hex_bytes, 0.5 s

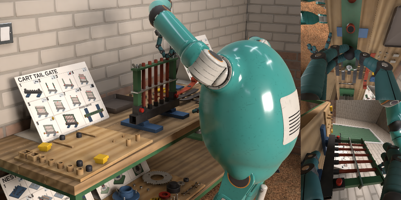R 232 561 1999, -75 -21 -62, 28 -96 -2, 126, tips 0 -75 146, 12 74 147, -12 74 147. L 76 366 2051, 6 100 1, -81 4 58, 11, tips 0 14 144, 12 -12 146, -12 -16 146. Base. Camera 1523, 0 28 96, 100 1 0

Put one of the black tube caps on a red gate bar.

800800800800800800000800800800800800800800800800801800818800800800FFF800800800800800800800800800800800800
